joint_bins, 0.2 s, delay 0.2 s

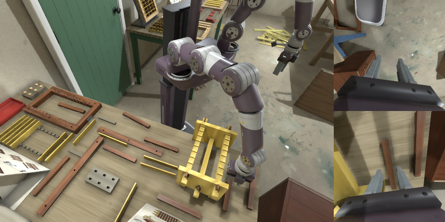R joints 10 74 -5 80 0 30 52, 534 -276 77, 0 0 -100, 88 47 0, 40. L joints 27 19 9 126 0 26 -28, 333 329 274, 0 0 -100, 0 100 0, 44. Torso joints 829. Base. Camera 549 -688 845, -50 43 -75, 64 77 2

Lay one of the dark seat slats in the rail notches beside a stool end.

128 134 129 123 128 127 128 108 128 128 128 128 128 128 128 120 128 128 128 128
